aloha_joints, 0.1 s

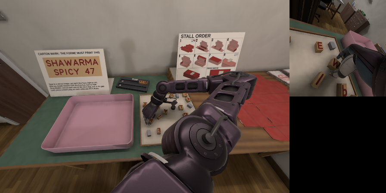R joints 101 104 -125 129 110 -58 -75, 246 -279 29, 0 0 -100, 6 100 0, 27, tips 13 12 104, 13 67 106, 5 37 63, -8 34 55, -18 33 50. Torso joints 605. Base. Head -49 49. Camera 101 -62 524, 43 -50 -75, -76 -65 0
[1.766, 1.819, -2.176, 2.246, 1.916, -1.014, -1.302, 0.33, 0.013, 0.012, 0.104, 0.013, 0.067, 0.106, 0.005, 0.037, 0.063, -0.008, 0.034, 0.055, -0.018, 0.033, 0.050, 0.605, 0.000, 0.000, 0.000, -0.860, 0.849]

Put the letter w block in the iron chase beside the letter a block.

[1.767, 1.809, -2.179, 2.244, 1.918, -1.007, -1.298, 0.33, 0.013, 0.011, 0.104, 0.013, 0.067, 0.106, 0.005, 0.037, 0.063, -0.008, 0.034, 0.055, -0.018, 0.033, 0.050, 0.605, 0.000, 0.000, 0.000, -0.858, 0.849]
